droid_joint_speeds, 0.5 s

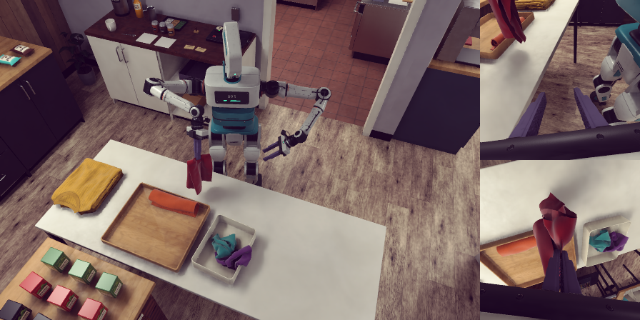R joints 129 40 -115 114 -91 71 113, 517 -169 316, 49 -2 -87, 57 76 30, 3. L joints 53 88 -78 119 131 -49 -84, 332 214 138, 4 -77 -64, -100 -5 0, 57. Torso joints 406. Base. Camera 1691 130 1721, -64 -4 -77, -5 100 -1

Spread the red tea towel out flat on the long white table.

[0.04, 0.07, 0.01, 0.13, -0.27, -0.02, 0.70, 1.00, 0.00, 0.00, 0.00, 0.00, 0.00, 0.00, 0.00, 0.55, -0.001, 0.000, 0.000, 0.000]
